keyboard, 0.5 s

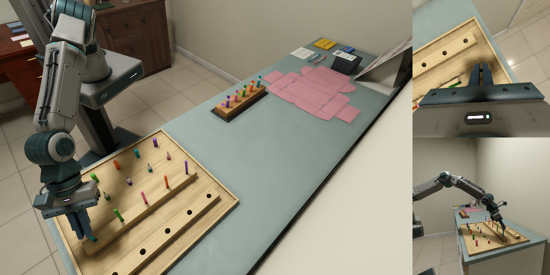R -291 549 186, 16 86 -49, -95 0 -31, 6. Camera 657, 1 73 68, 100 -2 0

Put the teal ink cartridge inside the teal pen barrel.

> a1 r32 s2 x6
